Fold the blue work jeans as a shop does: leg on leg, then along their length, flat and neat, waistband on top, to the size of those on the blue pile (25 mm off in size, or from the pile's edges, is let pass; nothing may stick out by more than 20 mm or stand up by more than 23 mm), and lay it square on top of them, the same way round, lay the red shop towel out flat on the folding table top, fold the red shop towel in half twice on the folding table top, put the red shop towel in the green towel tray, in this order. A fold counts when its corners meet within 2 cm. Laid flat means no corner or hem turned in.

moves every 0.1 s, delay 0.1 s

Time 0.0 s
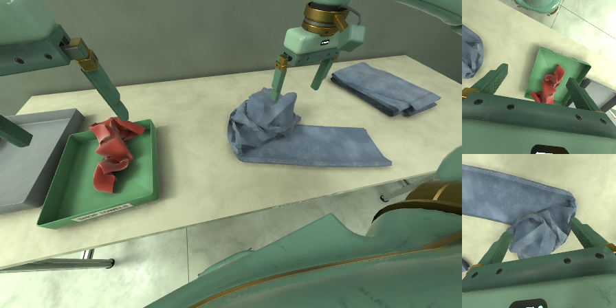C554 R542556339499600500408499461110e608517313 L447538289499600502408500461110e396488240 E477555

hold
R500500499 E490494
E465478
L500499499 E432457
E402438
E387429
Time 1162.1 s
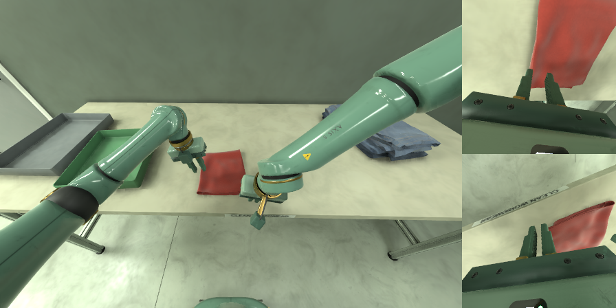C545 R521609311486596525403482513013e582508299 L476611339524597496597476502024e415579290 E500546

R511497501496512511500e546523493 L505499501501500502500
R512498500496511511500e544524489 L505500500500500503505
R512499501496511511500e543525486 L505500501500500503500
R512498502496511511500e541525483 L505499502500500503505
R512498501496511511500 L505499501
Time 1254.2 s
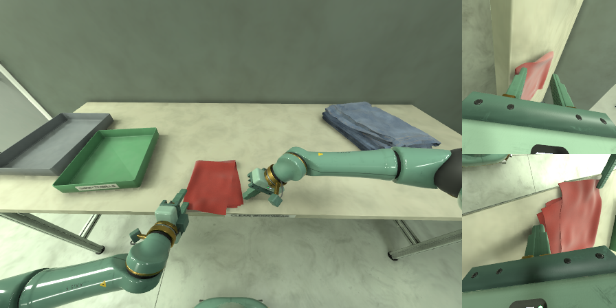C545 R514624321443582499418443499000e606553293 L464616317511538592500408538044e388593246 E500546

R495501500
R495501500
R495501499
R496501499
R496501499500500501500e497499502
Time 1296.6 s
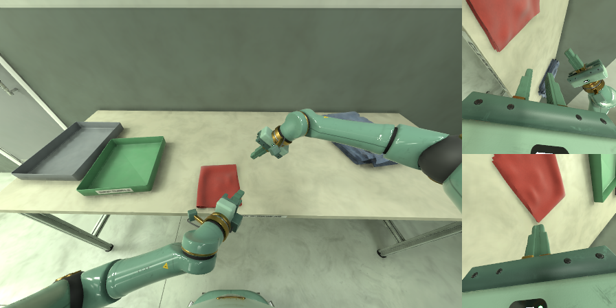C545 R523610358444581515422441521000e603550298 L511614317546539580520408533025e418610252 E500546

R499480499e496482496 L500480500e503481490
R500480500e496483496 L500481499e503481489
R500481500e496483496 L500481500e503481488
R500486499e496486497 L500485500e503482487
R500492500 L500492500e504490488
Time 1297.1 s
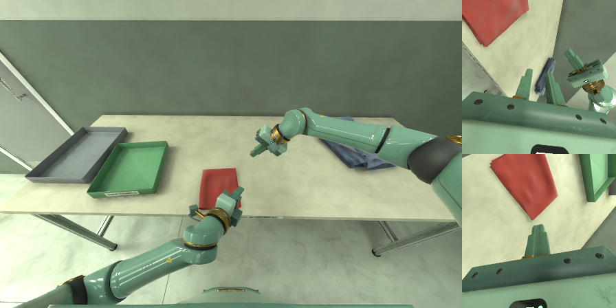C545 R523611361444581515422442521000e601553299 L511615321546539580520408534025e420611250 E500546

R500498500 L500498499499500500500
hold
hold
hold
hold
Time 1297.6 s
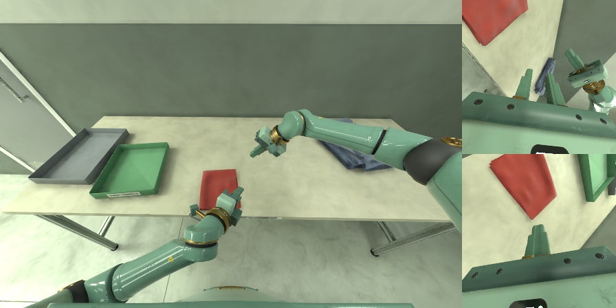C545 R523612361444581515422442521000e600554299 L511616321546540579520408534025e421612248 E500546

L482505503498495500500
L465511506495491501500
L459514506494489502500
L460515506494488503500
L460516506494488503500
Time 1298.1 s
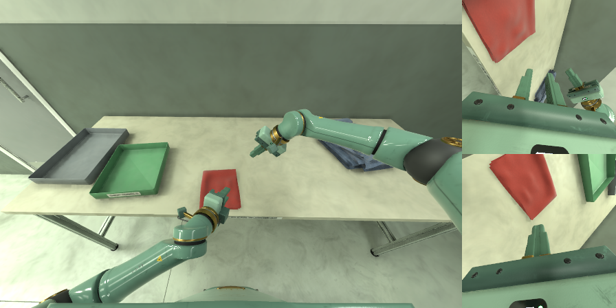C545 R523612361444581515422442521000e601554300 L495622324533547582517412544025e415611243 E500546

L459516506494488502500
L459514507494488502500
L462512508494489502500
L476508505496493502500
hold
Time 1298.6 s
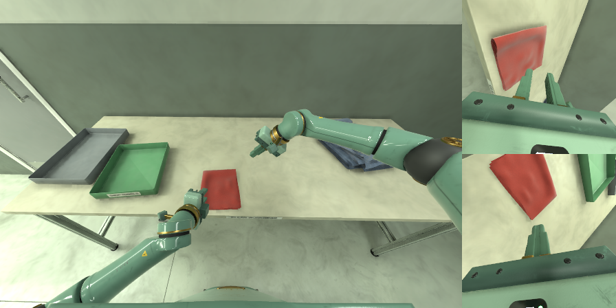C545 R523612361444581515422442521000e600554299 L476629327516556581510417556025e410610239 E500546

hold
hold
hold
R500500499499500500500
R498499499499501501500
R493499498499503503500
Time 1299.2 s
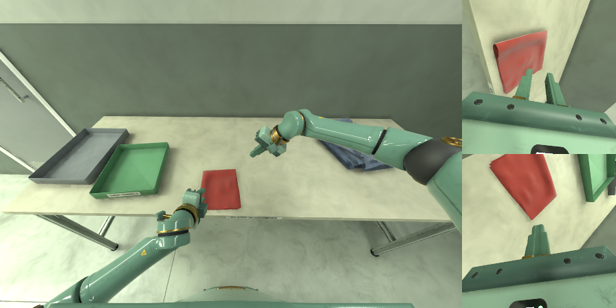C545 R523612361444581515422442522000e600554300 L476629327516557581510418556025e410610239 E500546

R486498496498505507500
R478496495495507512500e499508499
R472494493493510516500
R466492491491514519500e499511498
R463488490488517523500e499511497
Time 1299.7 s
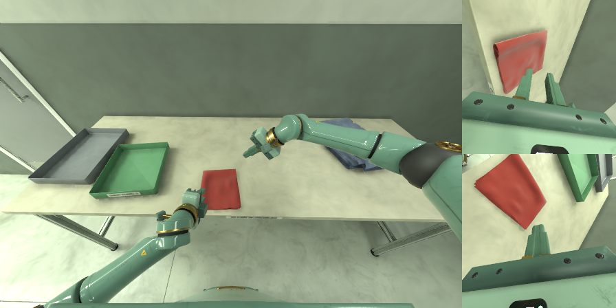C545 R513611359431570517438431537000e600558299 L476629327516557581510418556025e410610239 E500546

R462484490484519527500e498514496
R463481491480521530500e498517495
R466479493476523533500e498519494
R471477495472525535500
R478478497468527536500
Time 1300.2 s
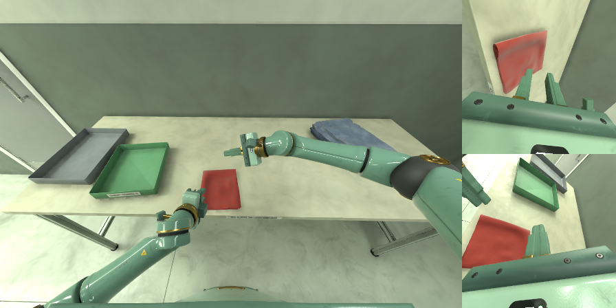C545 R494602354411537528498435576000e598567296 L476629327516557581510418556025e410610239 E500546

R486481500465528537500
R494486502462529538500
R503493503461529538500e497525487
R510502503460529537500e497525486
R516511501460529536500e496523486
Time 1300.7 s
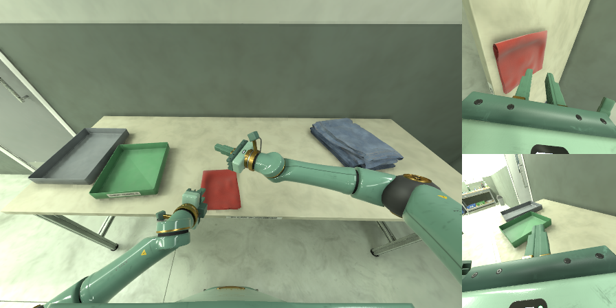C545 R490596354420508560561516578000e597578291 L476629327516557581510418556025e410610239 E500546

R521519498461530534500e496522486
R524525493462530531500e496521486
R525531488465529528500e496519487
R524533483468528524500e496517487
R523533479471526521500e496516487
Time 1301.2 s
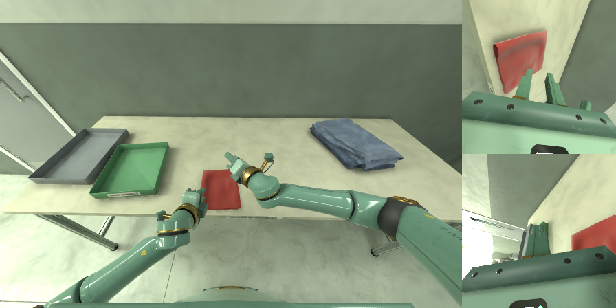C545 R500608350452523585554584507000e596588284 L476629327516557581510418556025e410610239 E500546

R522531476474524517500e497515488
R520528475478522514500e497513489
R517523476482519511500e497511490
R515519478485517508500e497509491
R512515481488513506500e497507493
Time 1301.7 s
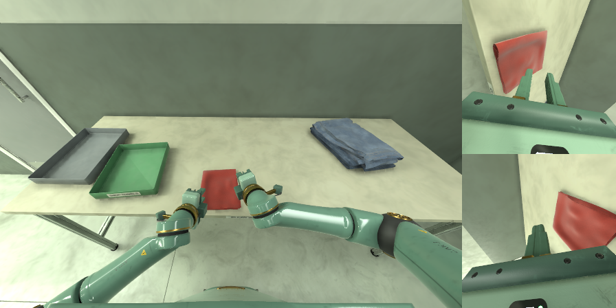C545 R510622338476549584522587456000e595594278 L476629327516557581510418556025e410610239 E500546

R509511484491510504500e498505495
R506507489494507502500
R503504494
R501501499499501500500
R500500500
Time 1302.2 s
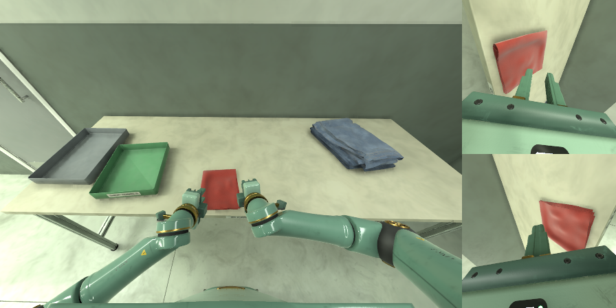C545 R514626332484558580511582443000e594596276 L476629327516557581510418556025e410610239 E500546

hold
hold
R494509502500500500514 L502507507500499500505
R488519505500500500516 L504515515
R486525506 L505519518500500500497
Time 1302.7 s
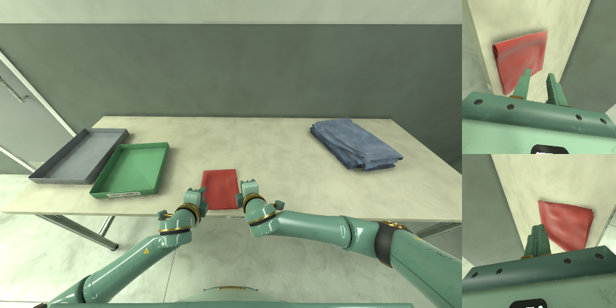C545 R511630334485558580511582443016e591597277 L477632331515557581510418556030e412610241 E500546

R486526506500500500508e485504504 L505520517500500500500
R489525505 L504520513
R491524504500500500504 L504521509
R493524503 L502522507
R495526502 L501523506
